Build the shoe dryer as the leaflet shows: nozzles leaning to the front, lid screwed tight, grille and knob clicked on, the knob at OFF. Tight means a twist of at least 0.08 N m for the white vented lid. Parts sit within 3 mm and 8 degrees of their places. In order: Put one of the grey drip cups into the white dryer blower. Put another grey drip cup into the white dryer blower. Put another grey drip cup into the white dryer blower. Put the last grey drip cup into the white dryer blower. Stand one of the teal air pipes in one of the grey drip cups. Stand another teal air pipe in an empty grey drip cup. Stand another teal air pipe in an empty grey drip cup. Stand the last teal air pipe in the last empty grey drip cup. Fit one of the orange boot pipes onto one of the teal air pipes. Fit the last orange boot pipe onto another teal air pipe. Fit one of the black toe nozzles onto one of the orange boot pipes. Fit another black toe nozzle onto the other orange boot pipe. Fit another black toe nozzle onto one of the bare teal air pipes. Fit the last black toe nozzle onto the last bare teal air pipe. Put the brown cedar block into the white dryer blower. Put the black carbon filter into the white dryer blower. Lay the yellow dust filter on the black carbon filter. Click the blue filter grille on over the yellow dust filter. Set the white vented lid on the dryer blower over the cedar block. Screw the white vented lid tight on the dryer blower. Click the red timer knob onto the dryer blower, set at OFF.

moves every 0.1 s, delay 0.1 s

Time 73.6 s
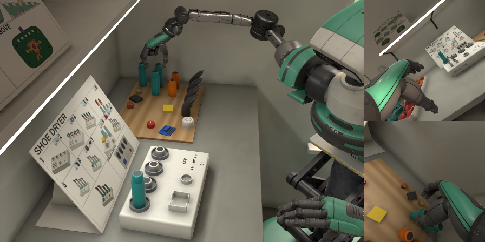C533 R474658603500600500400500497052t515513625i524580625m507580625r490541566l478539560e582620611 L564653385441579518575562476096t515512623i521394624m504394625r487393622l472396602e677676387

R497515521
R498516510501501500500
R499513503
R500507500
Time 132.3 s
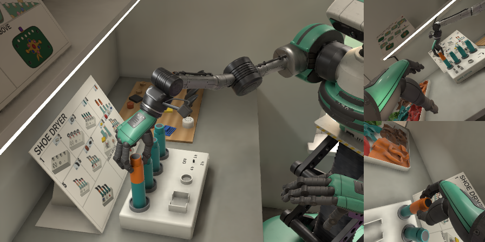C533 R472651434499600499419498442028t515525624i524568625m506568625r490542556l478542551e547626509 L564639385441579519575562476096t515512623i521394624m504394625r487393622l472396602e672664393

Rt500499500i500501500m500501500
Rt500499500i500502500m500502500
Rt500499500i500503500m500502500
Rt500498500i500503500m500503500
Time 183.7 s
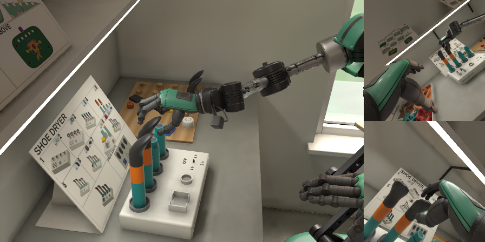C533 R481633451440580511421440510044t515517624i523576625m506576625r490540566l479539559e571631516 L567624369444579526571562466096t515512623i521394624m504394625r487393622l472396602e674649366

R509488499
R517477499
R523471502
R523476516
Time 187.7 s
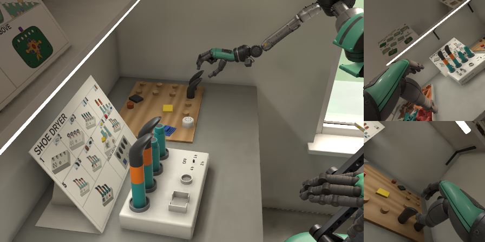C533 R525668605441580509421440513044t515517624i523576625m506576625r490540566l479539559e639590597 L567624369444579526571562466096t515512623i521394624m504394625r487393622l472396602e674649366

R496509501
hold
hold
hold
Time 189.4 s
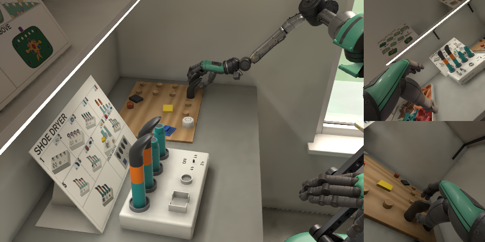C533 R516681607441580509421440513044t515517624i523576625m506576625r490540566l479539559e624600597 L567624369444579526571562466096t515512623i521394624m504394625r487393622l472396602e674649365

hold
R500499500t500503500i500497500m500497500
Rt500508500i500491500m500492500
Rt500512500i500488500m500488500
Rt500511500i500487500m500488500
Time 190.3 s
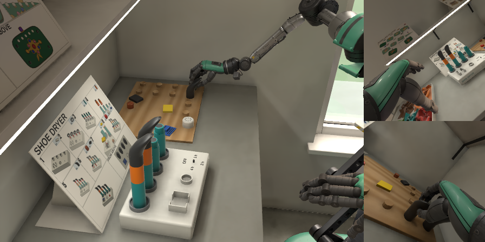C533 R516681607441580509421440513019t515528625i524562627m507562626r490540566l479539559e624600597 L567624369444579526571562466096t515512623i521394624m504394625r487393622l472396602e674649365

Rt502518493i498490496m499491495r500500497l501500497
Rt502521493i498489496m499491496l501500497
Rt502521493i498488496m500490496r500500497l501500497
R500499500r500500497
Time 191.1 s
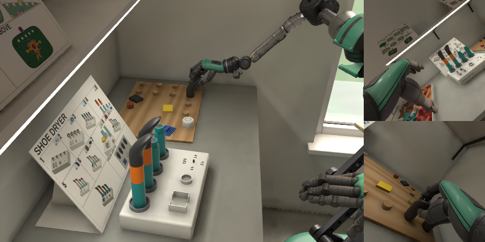C533 R516679607441580509421440513017t515529624i524561625m507561625r490540560l479539554e625599597 L567624369444579526571562466096t515512623i521394624m504394625r487393622l472396602e674649365

R499470494500501500500r500501497l500501498
R497466486
R494470473
R492476462500501500500
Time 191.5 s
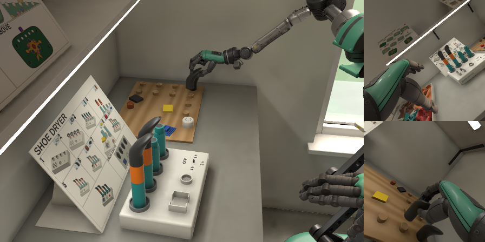C533 R515667603441580510421440514017t515529624i524561625m507561625r490541557l479540552e630595598 L567623369444579526571562466096t515512623i521394624m504394625r487393622l472396602e674649365

R491480456r500501499l500501500
R491482455499501500500
R491483454499501500500
R491483455500502500500
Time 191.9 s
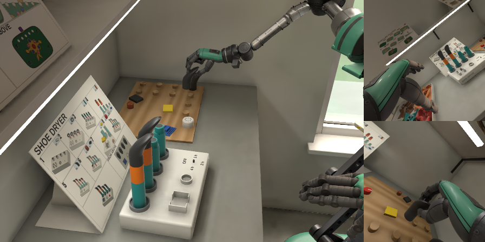C533 R511658585441580510421440515017t515530624i524561625m507561625r490542556l478541551e628590596 L567624369444579526571562466096t515512623i521394624m504394625r487393622l472396602e674649365

R490482455
R490482455499501500500
R490482455499501500500
R490482456500501500500
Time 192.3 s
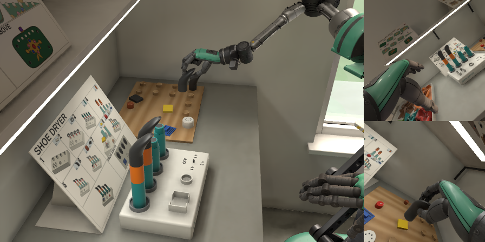C533 R507651566442580511422441517017t515530624i524561625m507561625r490542556l478541551e622590595 L567624369444579526571562466096t515512623i521394624m504394625r487393622l472396602e674649365

R490482456500501500500
R490482456500502500500
R491482455
R491482454499501501500
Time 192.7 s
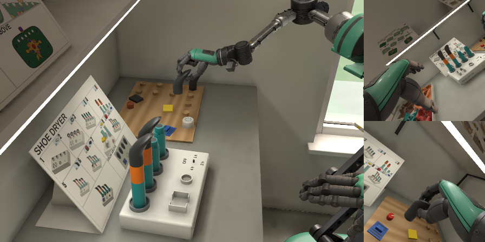C533 R502644547442581513422441519017t515530624i524561625m507561625r490542556l478541551e612598594 L567624369444579526571562466096t515512623i521394624m504394625r487393622l472396602e674649365

R491484453499501501500
R490486453
R489488452500501500500
R490491452
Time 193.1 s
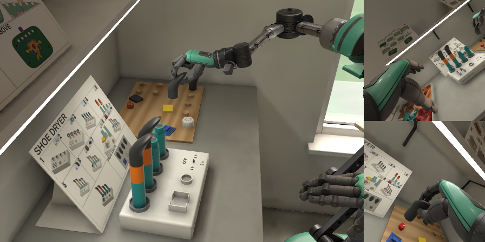C533 R498637528442581512422441521016t515530624i524561625m507561625r490542556l478541551e599610587 L567624369444579526571562466096t515512623i521394624m504394625r487393622l472396602e674649365

R491495452t503521493r500501500l500501500e466524464
R490495452e469519462
R490496452e471517459
R490496452e474514456
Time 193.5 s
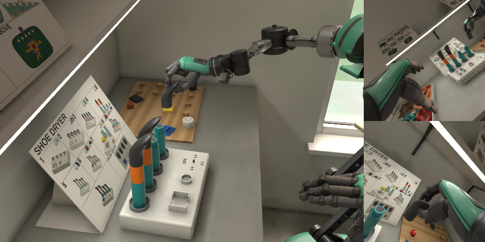C533 R493635507442581513422441521016t515530624i524561625m507561625r490543556l478542551e584621572 L567624369444579526571562466096t515512623i521394624m504394625r487393622l472396602e674649365

R490497451e477511455
R490497452e480507454
R491499454e483505456
R491499457e487503458
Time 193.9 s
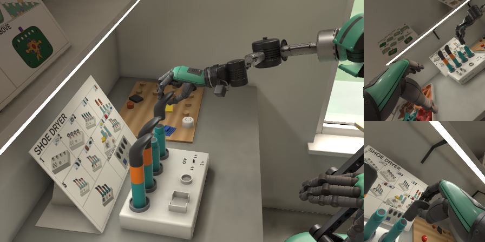C533 R488634487443581513422441521016t515530624i524561625m507561625r490543556l478542551e574625554 L567624369444579526571562466096t515512623i521394624m504394625r487393622l472396602e674649365

R493501463e491502463
R494502470e494501470
R496509480e497503480
R498512490e499504490
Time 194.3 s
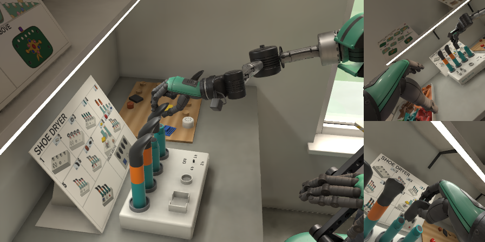C533 R485635472442581513422441521016t515530624i524561625m507561625r490543556l478542551e570626538 L567624368444579526571562466096t515512623i521394624m504394625r487393622l472396602e674649366

R499512497
R500508500
hold
hold
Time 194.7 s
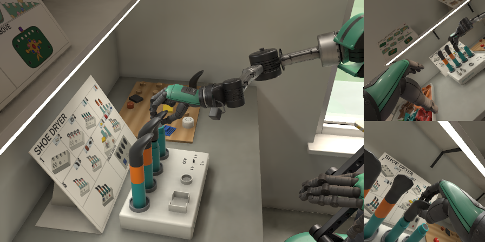C533 R485639471442580513422441521016t515530624i524561625m507561625r490543556l478542551e570628536 L567624369444579526571562466096t515512623i521394624m504394625r487393622l472396602e674649366

hold
R500501501
R501502501501498500500
R501503500
R501503500
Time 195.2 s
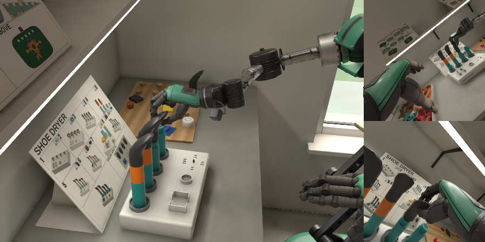C533 R485640471442580513422440519016t515530624i524561625m507561625r490543556l478542551e570628537 L567624368444579526571562466096t515512623i521394624m504394625r487393622l472396602e674649365

R501503499
R500503499
R500504499
R500504500
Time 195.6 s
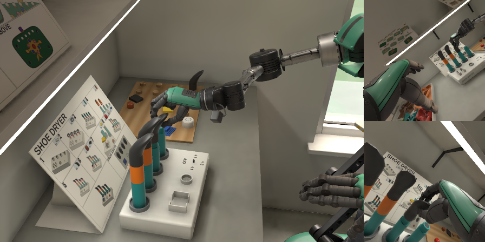C533 R485641471442580513422440519016t515530624i524561625m507561625r490543556l478542551e570629537 L567624369444579526571562466096t515512623i521394624m504394625r487393622l472396602e674649365

R501505501
R501505501
R501505500
R500505500
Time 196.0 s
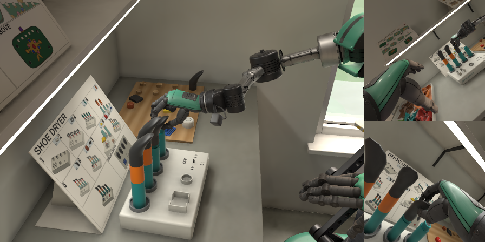C533 R485644471442580512422440519016t515530624i524561625m507561625r490543556l478542551e571630537 L567624369444579526571562466096t515512623i521394624m504394625r487393622l472396602e674649365

R500506500
R500505500
R500504500
R500503500
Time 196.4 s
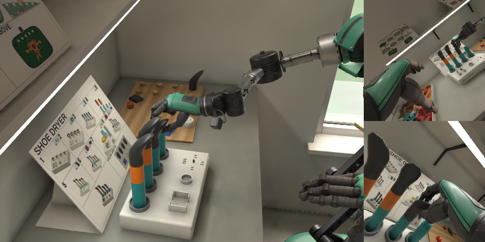C533 R485646471442580512422440519016t515530624i524561625m507561625r490543556l478542551e571631537 L567624369444579526571562466096t515512623i521394624m504394625r487393622l472396602e674649365

hold
R500502501
hold
hold
hold
R500500500500500500500
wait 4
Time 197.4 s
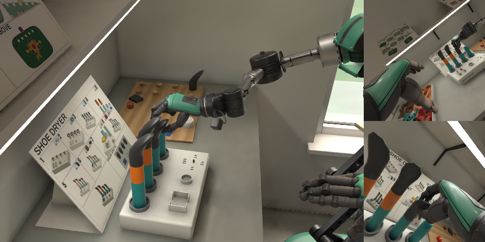C533 R485646471441580512422440519016t515530624i524561625m507561625r490543556l478542551e571631537 L567624369444579526571562466096t515512623i521394624m504394625r487393622l472396602e674649366

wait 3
Rt503515496i498491498m499494498
Rt501504499i499497499m500498499
Rt500499500i500501500m500501500
R500500500t500499500m500501500
Rt500498500i500502500m500502500
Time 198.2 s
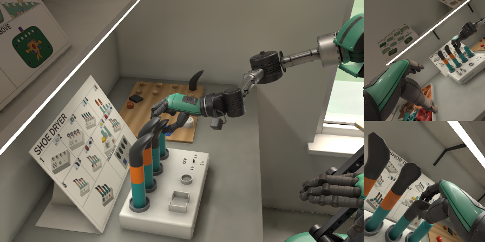C533 R485646471441580512422440519019t516528624i524562626m507562625r490543556l478542551e571631537 L567624369444579526571562466096t515512623i521394624m504394625r487393622l472396602e674649365

Rt500498500i500502500m500502500
Rt500494500i500508500m500508500r500499502l500499501
Rt500489500i500513499m500513500r500498503l500498503
Rt500491500r500497504l501498506
Rt500495500m500506500r500499506l500499504
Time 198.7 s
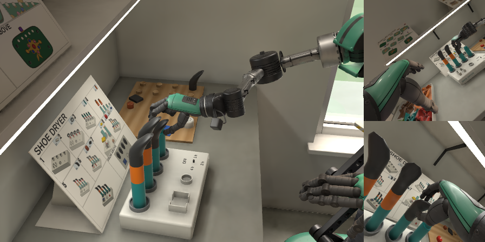C533 R485646470441580512422440519038t515520624i524573625m507573625r490541559l478540553e571631537 L567624369444579526571562466096t515512623i521394624m504394625r487393622l472396602e674649365

Ri500502500r500499505l500500502
Rr500500504l500500502
hold
Rr500500502
Rl501500501
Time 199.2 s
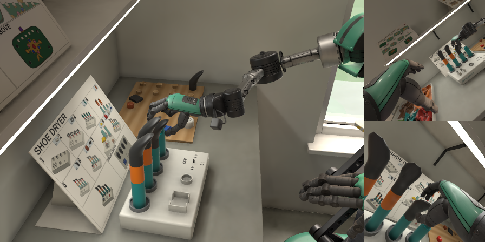C533 R485646470441580512422440519044t515517624i524577625m507576625r490540565l478540558e571631537 L567624369444579526571562466096t515512623i521394624m504394625r487393622l472396602e674649365

hold
Rl500500501
R501499500l500499501
R504495499
R509489498
R518478499
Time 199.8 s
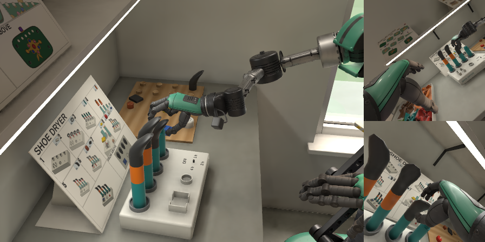C533 R486645470441580512422440519044t515517624i524577625m507576625r490540566l479539559e571631537 L567624369444579526571562466096t515512623i521394624m504394625r487393622l472396602e674649365

R523471504
R521476521
R515488538500500499500
R510500547e512494545
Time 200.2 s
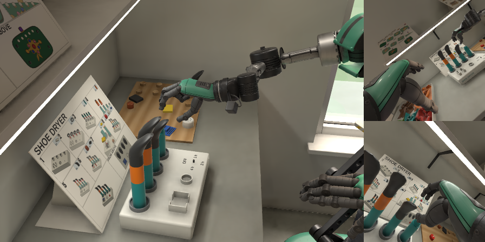C533 R494636475441580512422440519044t515517624i524577625m507576625r490540566l479539559e571629542 L567624368444579527571562466096t515512623i521394624m504394625r487393622l472396602e674649366

R507505549e516492547
R506507549e519491546
R506506548e522489544
R506506549e525486543
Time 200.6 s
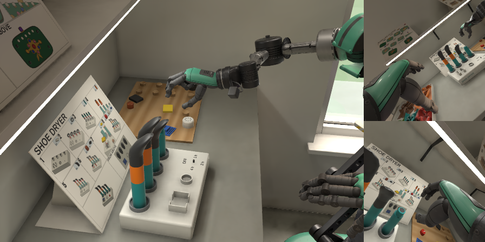C533 R498637495442580512422440519044t515517624i524577625m507576625r490540566l479539559e578626561 L567624369444579526571562466096t515512623i521394624m504394625r487393622l472396602e674649366

R506505550e528481541
R507506550e530476539
R508506549
R509507549
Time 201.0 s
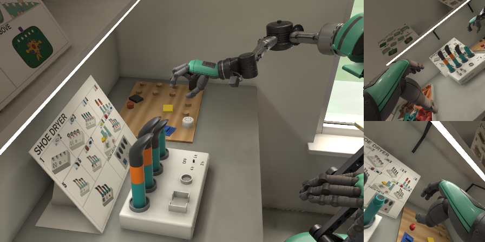C533 R501640516442580512422440519044t515517624i524577625m507576625r490540566l479539559e590619579 L567623369444579526571562466096t515512623i521394624m504394625r487393622l472396602e674649366

R510507548
R512506548
R513506548500499500500
R513507548
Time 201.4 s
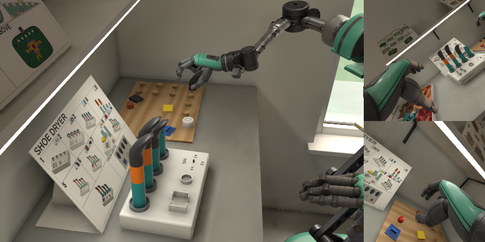C533 R506643537442580512422440519044t515517624i524577625m507576625r490540566l479539559e605604591 L567624369444579526571562466096t515512623i521394624m504394625r487393622l472396602e674649366

R512508547
R513509547500499499500
R513509547
R513509547501499500500
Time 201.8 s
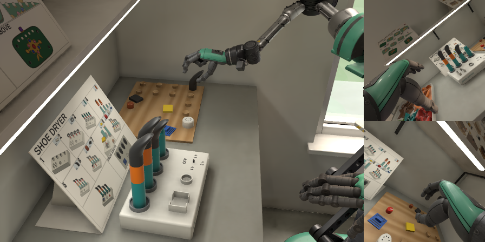C533 R511647556442580511421441517044t515517624i524577625m507576625r490540566l479539559e619589595 L567624369444579526571562466096t515512623i521394624m504394625r487393622l472396602e674649366

R513509547
R514509547
R514509547500499500500
R514508547
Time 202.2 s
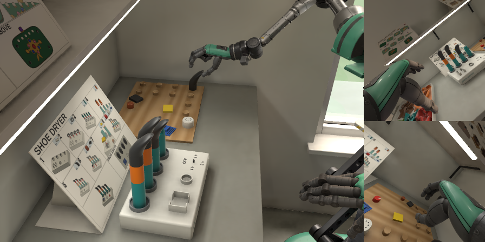C533 R517650576441580511421440516044t515517624i524577625m507576625r490540566l479539559e630582595 L567624369444579526571562466096t515512623i521394624m504394625r487393622l472396602e674649366

R515506547
R514506546500499500500
R514506547
R514508547
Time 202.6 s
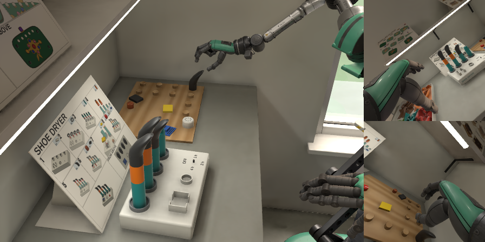C533 R523653596441580510421440515044t515517624i524577625m507576625r490540566l479539559e641584596 L567624369444579526571562466096t515512623i521394624m504394625r487393622l472396602e674649366

R513508545500499500500
R511508539
R509507533
R508507530
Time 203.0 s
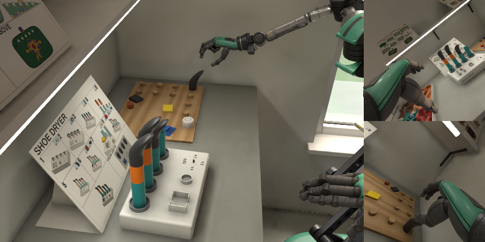C533 R529657613441580509421440514044t515517624i524577625m507576625r490540566l479539559e651596597 L567624369444579526571562466096t515512623i521394624m504394625r487393622l472396602e674649366

R503515526501500500500
R496525521e501566491
R490527512e491551491
R489523505e488532493
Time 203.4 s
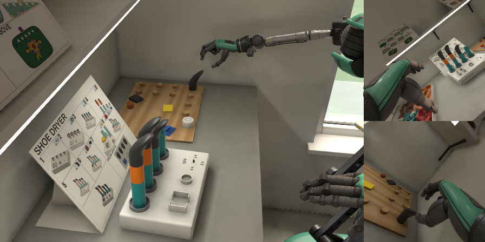C533 R529665623441580510421440513044t515517624i524577625m507576625r490540566l479539559e656620595 L567624369444579526571562466096t515512623i521394624m504394625r487393622l472396602e674649365

R491515501500500500500e490517496
R495510500e494510498
R498505500e497505499
Re499501500
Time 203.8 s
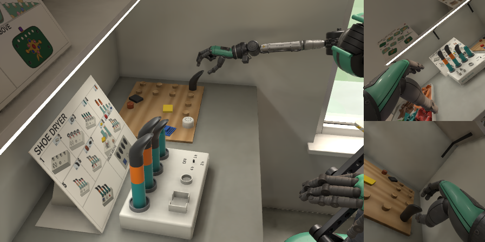C533 R526671624441580509421440513044t515517624i524577625m507576625r490540566l479539559e652631593 L567624369444579526571562466096t515512623i521394624m504394625r487393622l472396602e674649366

hold
hold
hold
hold
R498502500
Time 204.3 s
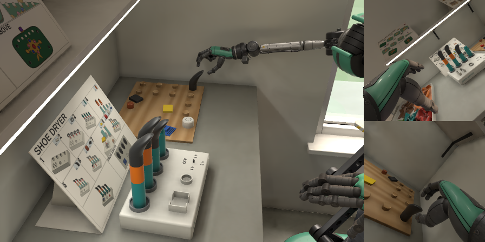C533 R526672624441580509421440513044t515517624i524577625m507576625r490540566l479539559e652631593 L567624369444579526571562466096t515512623i521394624m504394625r487393622l472396602e674649365

R496504501
R493508502
R491510502
R490512502
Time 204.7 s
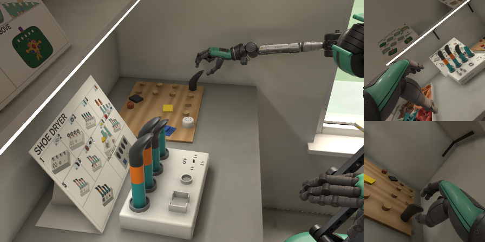C533 R524673624441580509421440513044t515517624i524577625m507576625r490540566l479539559e650633592 L567624369444579526571562466096t515512623i521394624m504394625r487393622l472396602e674649365

R490512502
R491511502
R493509501
R495507501
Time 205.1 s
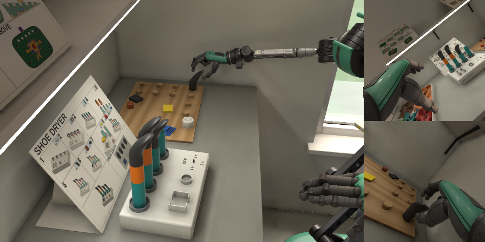C533 R520679625441580509421440513044t515517624i524577625m507576625r490540566l479539559e645639590 L567624369444579526571562466096t515512623i521394624m504394625r487393622l472396602e674649365

R497504500
hold
R500500500
hold
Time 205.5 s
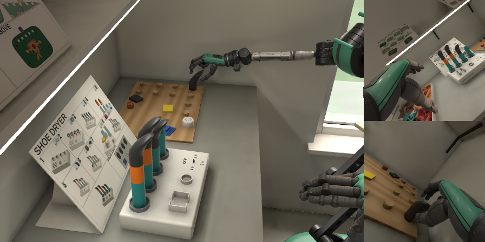C533 R519681625441580509421440513044t515517624i524577625m507576625r490540566l479539559e643641589 L567624369444579526571562466096t515512623i521394624m504394625r487393622l472396602e674649365

Rt500503500i500498500m500497500
Rt500508500i500492500m500492500
Rt500512500i500489500m500488500
Rt500511500i500489500m500488500
Rt500510500i500489500m500489500
Rt500509500i500495500m500495500
